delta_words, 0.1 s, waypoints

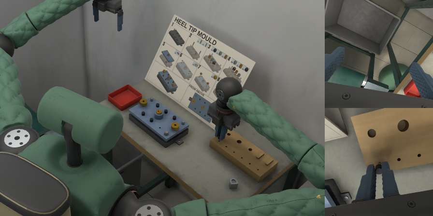R 279 1218 1244, 0 100 0, 69 0 -72, 12. L -163 1093 1756, 0 100 0, 84 0 -54, 110. Camera 1283, 4 66 75, 100 -6 0

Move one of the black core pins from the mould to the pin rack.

R left 1 down 6 tipaway 0 close 11 L right 1 tipaway 0
